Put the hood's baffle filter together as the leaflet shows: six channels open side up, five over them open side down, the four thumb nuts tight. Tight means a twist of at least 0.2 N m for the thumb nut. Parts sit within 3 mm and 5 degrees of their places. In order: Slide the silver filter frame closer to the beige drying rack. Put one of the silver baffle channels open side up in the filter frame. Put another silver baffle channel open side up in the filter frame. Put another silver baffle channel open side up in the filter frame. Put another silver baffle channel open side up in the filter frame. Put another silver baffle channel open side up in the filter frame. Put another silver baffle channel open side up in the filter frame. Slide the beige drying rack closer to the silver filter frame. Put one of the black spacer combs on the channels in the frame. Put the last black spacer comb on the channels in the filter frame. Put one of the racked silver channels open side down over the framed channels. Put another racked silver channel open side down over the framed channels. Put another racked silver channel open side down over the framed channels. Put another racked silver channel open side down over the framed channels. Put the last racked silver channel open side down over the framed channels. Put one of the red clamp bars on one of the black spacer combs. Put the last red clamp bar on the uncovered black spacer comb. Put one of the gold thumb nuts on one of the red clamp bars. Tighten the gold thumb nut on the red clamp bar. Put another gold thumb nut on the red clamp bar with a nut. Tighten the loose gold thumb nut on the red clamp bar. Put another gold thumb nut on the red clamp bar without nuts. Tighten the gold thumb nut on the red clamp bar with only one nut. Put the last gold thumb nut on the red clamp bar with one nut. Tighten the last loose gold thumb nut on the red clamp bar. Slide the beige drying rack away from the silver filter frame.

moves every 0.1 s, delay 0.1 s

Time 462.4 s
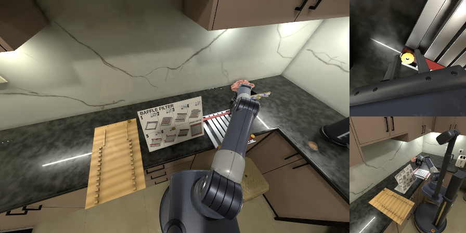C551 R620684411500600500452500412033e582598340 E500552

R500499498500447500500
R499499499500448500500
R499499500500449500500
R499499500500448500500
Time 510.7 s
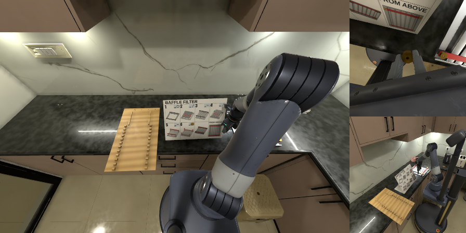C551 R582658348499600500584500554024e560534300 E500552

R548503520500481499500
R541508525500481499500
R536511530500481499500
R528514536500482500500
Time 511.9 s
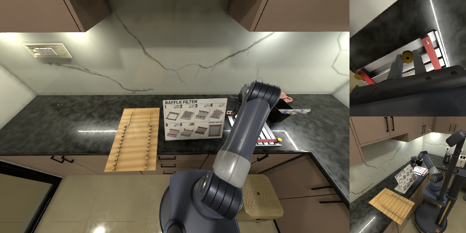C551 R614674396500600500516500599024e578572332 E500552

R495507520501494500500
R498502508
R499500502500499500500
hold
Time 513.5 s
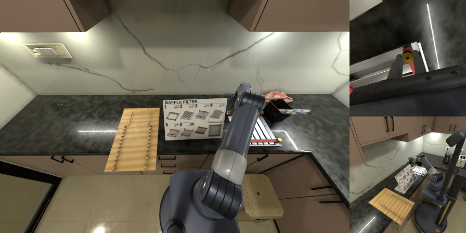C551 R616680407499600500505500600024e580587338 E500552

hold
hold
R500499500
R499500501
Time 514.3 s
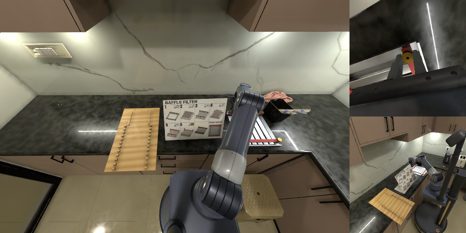C551 R616681407500600500505500600024e580588339 E500552

hold
hold
R500501499
R500497499
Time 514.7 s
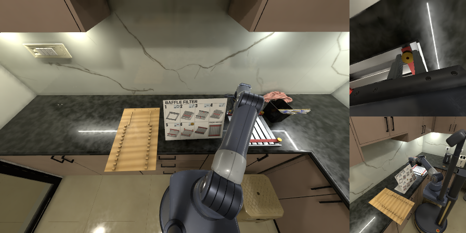C551 R616681408500600500506500600024e580589339 E500552

R500496498
R500497497
R500500497
R500502498
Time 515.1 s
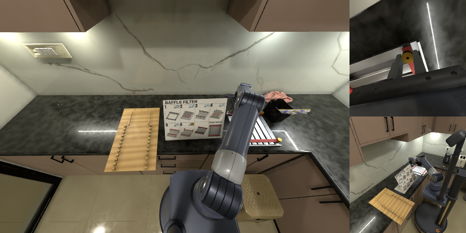C551 R616680407500600500505500600024e580587338 E500552

R500504499
R500505500
hold
R499500499
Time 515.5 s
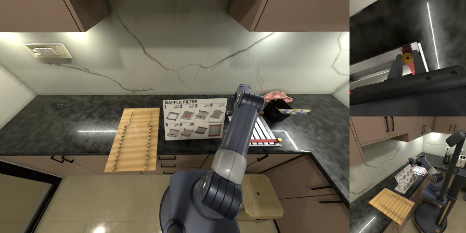C551 R616682407500600500505500600024e580588339 E500552

hold
hold
R500502499
R500505499500504500500
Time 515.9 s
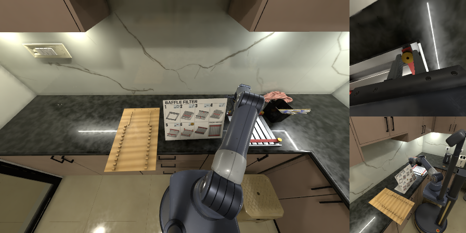C551 R616683407500600500505500600024e580588339 E500552

R500504499500523500500
R500502499500543500500
R499502499500552500500
R499502499500554500500
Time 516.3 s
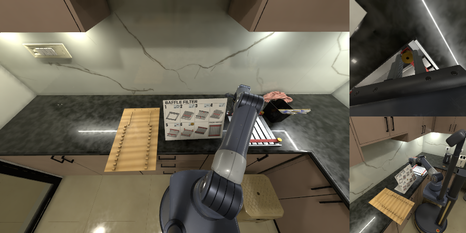C551 R616684407500600500546500589024e580589339 E500552

R499501499500555500500
R500501499500554500500
R500501500500554500500
R500501500501554500500
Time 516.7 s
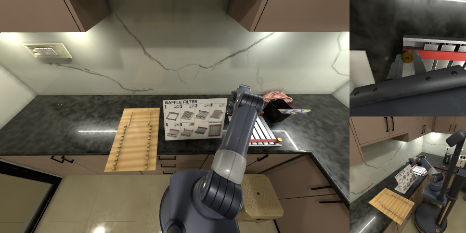C551 R616684407500600500593500536024e580589339 E500552

R500501500501555500500
R500501500500555500500
R500501500500554500500
R500501500500554500500
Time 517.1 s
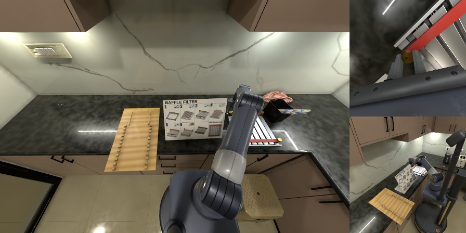C551 R616684407500600500590500457024e580589339 E500552

R500501500500554500500
R500501500500554500500
R500501500500554500500
R500501499500554500500
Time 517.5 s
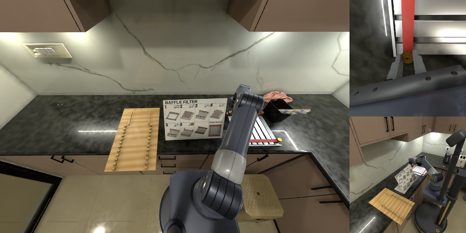C551 R616684407500600500522500402024e580590339 E500552

R500501499500555500500
R500501499500555500500
R500501499500555500500
R500501499500555500500
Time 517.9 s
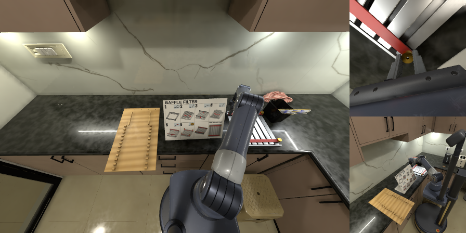C551 R616684407500600500443500418024e580589339 E500552

R500501499500554500500
R500501499500554500500
R500501499500554500500
R500501499500550500500
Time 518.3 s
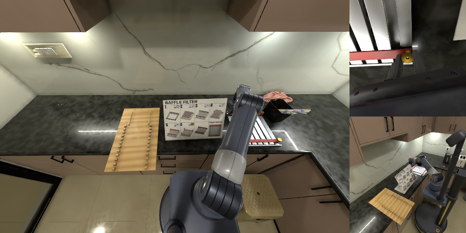C551 R616684407500600500401500484024e580590339 E500552

R500501499500532500500
hold
R500501499500502500500
hold
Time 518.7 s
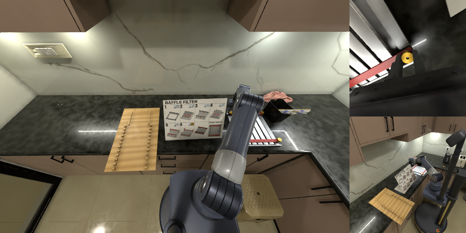C551 R616684407500600500402500522024e580590339 E500552

R500501499500501500514
R500501499500501500509
hold
R500499499
R500499498500496500500
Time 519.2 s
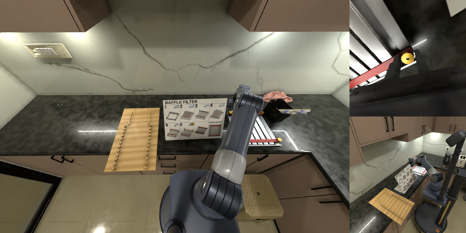C551 R616684407500600500403500523033e580590339 E500552

R500499499500477500500
R499498499500457500500
R499498499500448500500
R500499499501445500500
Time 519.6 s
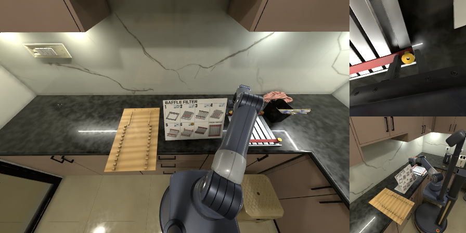C551 R616684407500600500401500490033e580590339 E500552

R500499499501445500500
R500499499500446500500
R499499499500446500500
R499499499500446500500
